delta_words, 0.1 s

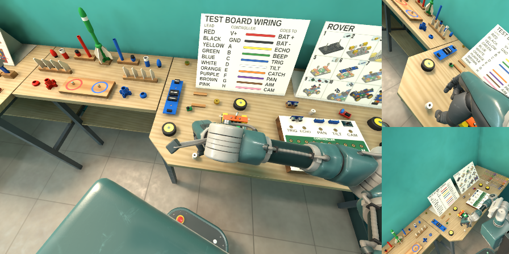R 22 505 241, -6 100 -6, -17 5 98, 28, tips 15 17 125, 15 75 126, 7 43 74, -10 40 66, -21 39 60. Base. Head 28 58. Camera 1354, 0 85 52, 100 0 0

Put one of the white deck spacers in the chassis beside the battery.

R left 10 down 23 near 9 tipaway 3 cw 3 tipright 3 close 7t500505500i500497500m500500500r500500499l500500500 B500500500
